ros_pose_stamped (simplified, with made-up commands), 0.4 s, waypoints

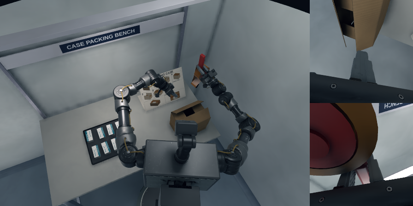R 734 -148 585, 66 66 37, -68 73 -9, 22. L 619 -2 379, -2 -66 -75, 90 31 -29, 0. Base. Camera -300 123 1649, 55 2 -83, 5 -100 2
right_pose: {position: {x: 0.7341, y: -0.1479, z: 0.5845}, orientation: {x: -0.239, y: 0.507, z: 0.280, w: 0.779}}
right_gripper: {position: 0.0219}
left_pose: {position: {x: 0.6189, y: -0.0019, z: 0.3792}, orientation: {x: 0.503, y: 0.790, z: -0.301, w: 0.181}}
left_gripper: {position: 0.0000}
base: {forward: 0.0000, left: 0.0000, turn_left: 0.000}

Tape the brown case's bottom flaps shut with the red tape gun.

right_pose: {position: {x: 0.7336, y: -0.1456, z: 0.5861}, orientation: {x: -0.240, y: 0.506, z: 0.279, w: 0.780}}
right_gripper: {position: 0.0000}
left_pose: {position: {x: 0.6183, y: -0.0003, z: 0.3800}, orientation: {x: 0.503, y: 0.790, z: -0.301, w: 0.182}}
base: {forward: 0.0083, left: -0.0007, turn_left: -0.167}
